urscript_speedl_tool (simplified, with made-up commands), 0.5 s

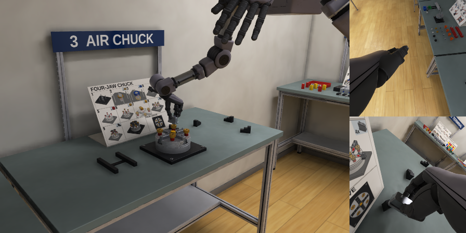R -6 471 1504, 1 100 0, 76 -1 64, 14, tips 15 32 124, 22 61 125, 5 61 125, -12 42 56, -28 39 51. L 141 8 721, -16 87 47, 48 -35 80, 29, tips 55 -104 74, 30 -143 97, 5 -154 102, -20 -144 98, -44 -120 88. Base. Camera 1410, 0 30 95, 100 -1 0

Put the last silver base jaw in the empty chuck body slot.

right: speedl(in_tool([-0.090, -0.232, -0.020, 0.01, 0.01, -0.08]), a=5)
right: rq_move(254)
right: set_thumb([0.000, 0.000, 0.000])
right: set_index([0.000, 0.000, 0.000])
right: set_middle([0.000, 0.000, 0.000])
right: set_ring([0.000, 0.000, 0.000])
right: set_little([0.000, 0.000, 0.000])
left: speedl(in_tool([0.000, 0.000, 0.000, 0.00, 0.00, 0.00]), a=5)
left: rq_move(178)
left: set_thumb([0.000, 0.000, 0.000])
left: set_index([0.000, 0.000, 0.000])
left: set_middle([0.000, 0.000, 0.000])
left: set_ring([0.000, 0.000, 0.000])
left: set_little([0.000, 0.000, 0.000])
set_base([0.000, 0.000, 0.000])
